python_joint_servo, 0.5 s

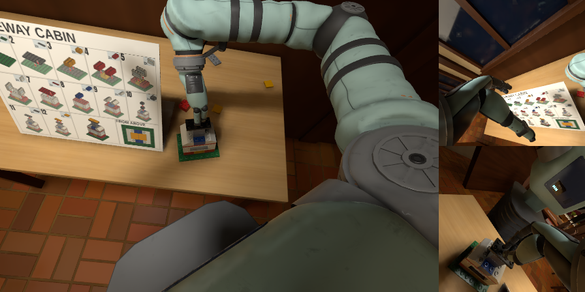R joints 77 59 -65 105 158 -114 -59, 392 -160 863, -3 -1 -100, -94 34 3, 3, tips 12 33 104, 18 48 106, 4 48 106. L joints 151 49 -94 99 132 -96 109, 468 4 1178, 0 0 -100, -100 0 0, 81, tips 13 10 103, 18 -89 104, 3 -90 105. Torso joints 175. Base. Head -30 55. Camera 163 -37 1267, 31 -29 -91, -49 -87 11
right.servo_j([1.351, 1.022, -1.133, 1.841, 2.761, -1.998, -1.022])
right.gripper.move(0.003)
right.move_thumb(0.012, 0.033, 0.104)
right.move_index(0.018, 0.048, 0.106)
right.move_middle(0.004, 0.048, 0.106)
left.servo_j([2.632, 0.861, -1.640, 1.736, 2.300, -1.669, 1.899])
left.gripper.move(0.081)
left.move_thumb(0.013, 0.010, 0.103)
left.move_index(0.018, -0.089, 0.104)
left.move_middle(0.003, -0.090, 0.105)
torso.move(0.175)
base.move(0.000, 0.000, 0.000)
head.move(-0.524, 0.960)

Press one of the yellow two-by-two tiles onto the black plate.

right.servo_j([1.266, 1.159, -1.068, 1.701, 2.733, -1.964, -1.106])
right.move_thumb(0.012, 0.032, 0.105)
right.move_index(0.018, 0.047, 0.105)
right.move_middle(0.003, 0.047, 0.105)
left.servo_j([2.631, 0.861, -1.640, 1.736, 2.299, -1.669, 1.898])
head.move(-0.522, 0.959)
